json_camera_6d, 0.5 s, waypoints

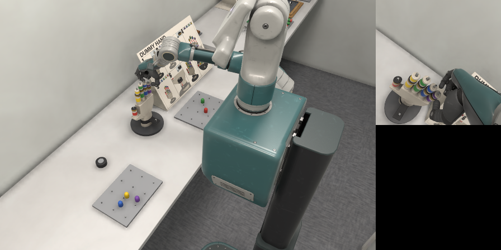R -164 -170 1348, -1 70 71, -85 -38 36, 17, tips 17 24 106, 17 70 108, 6 44 74, -10 40 66, -21 39 59. Base. Camera 1809, 0 -70 -71
{"arm": {"position": [-0.164, -0.170, 1.348], "rotation": [-0.519, 0.603, -0.606, -0.855, -0.377, 0.357], "gripper": 0.017, "thumb": [0.017, 0.024, 0.106], "index": [0.017, 0.070, 0.108], "middle": [0.006, 0.044, 0.074], "ring": [-0.010, 0.040, 0.066], "little": [-0.021, 0.039, 0.059]}, "base": [0.000, 0.000, 0.000]}

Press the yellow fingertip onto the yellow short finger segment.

{"arm": {"position": [-0.147, -0.177, 1.303], "rotation": [-0.567, 0.583, -0.582, -0.823, -0.413, 0.389], "gripper": 0.017, "thumb": [0.017, 0.024, 0.106], "index": [0.017, 0.070, 0.107], "middle": [0.006, 0.044, 0.074], "ring": [-0.010, 0.040, 0.066], "little": [-0.021, 0.039, 0.059]}, "base": [0.000, 0.000, 0.000]}
